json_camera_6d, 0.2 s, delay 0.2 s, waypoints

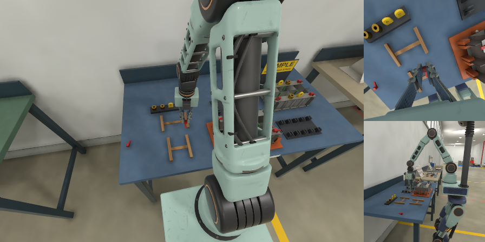R 18 -10 761, 0 59 81, 100 1 0, 13. Base. Camera 728, 0 -59 -81
{"arm": {"position": [0.018, -0.010, 0.761], "rotation": [0.011, -0.810, 0.587, 1.000, 0.011, -0.003], "gripper": 0.013}, "base": [0.000, 0.000, 0.000]}

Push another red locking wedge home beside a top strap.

{"arm": {"position": [0.128, 0.008, 0.722], "rotation": [0.566, -0.664, 0.489, 0.824, 0.455, -0.336], "gripper": 0.000}, "base": [0.000, 0.000, 0.000]}
